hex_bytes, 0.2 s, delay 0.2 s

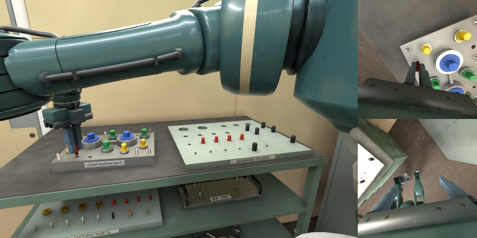R 583 44 437, 0 100 0, 94 0 -35, 110. L -301 229 496, 0 100 0, 45 0 89, 10. Base. Camera 292, 0 29 96, 100 1 0

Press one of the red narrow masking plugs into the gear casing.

8008008008008008000007FC800895800800800FFF800800800
